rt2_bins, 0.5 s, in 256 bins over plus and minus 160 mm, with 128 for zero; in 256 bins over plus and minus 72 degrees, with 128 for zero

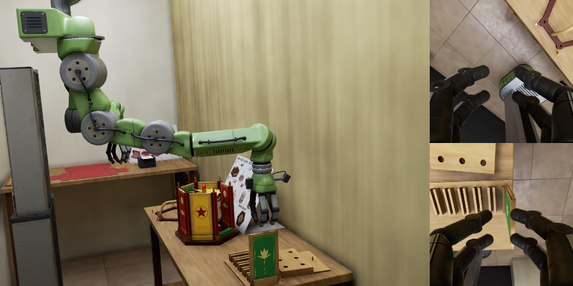R 567 -354 214, 0 0 -100, -1 -100 0, 21, tips 18 -18 146, 18 19 147, -18 19 147, -18 -19 146. L 222 592 287, -1 0 -100, 71 -71 0, 30, tips 18 23 147, 18 -23 147, -18 -23 147, -18 23 147. Base. Camera 54 -1531 642, 30 94 -14, 95 -31 -6

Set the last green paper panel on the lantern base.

0 127 117 118 128 128 129 212 128 128 128 128 128 128 128 128 128 128 128 128 128 128 128 128 128 128 194 128 128 128 128 128 128 128 128 128 128 128 128 128 128 128
